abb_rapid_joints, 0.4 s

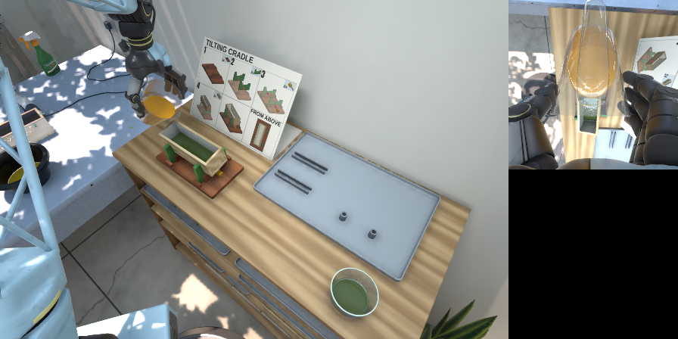R joints 9 28 -5 93 7 55 36, 752 -142 233, 7 5 -100, 59 -80 0, 109, tips 0 -71 176, 30 56 178, 0 62 178, -30 59 178. Torso joints 516. Base. Camera -10 -266 756, 62 -13 -78, -25 -97 -4
MoveAbsJ [9.5,28.4,-4.7,93.3,7.0,55.3,36.2], vmax, fine, tool0;
g_MoveTo 109.3;
Set_thumb [0.0,-70.7,175.8];
Set_index [30.3,56.1,178.2];
Set_middle [0.0,61.9,177.9];
Set_ring [-30.3,59.1,178.1];
Set_torso [516.0];
Set_base [0.0,0.0,0.0];

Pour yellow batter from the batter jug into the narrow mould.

MoveAbsJ [11.5,27.3,-3.4,95.8,9.7,52.0,33.4], vmax, fine, tool0;
g_MoveTo 94.4;
Set_thumb [0.0,-49.6,176.8];
Set_index [30.3,44.3,177.4];
Set_middle [0.0,52.0,177.9];
Set_ring [-30.3,46.1,178.2];
Set_base [0.2,0.0,0.0];
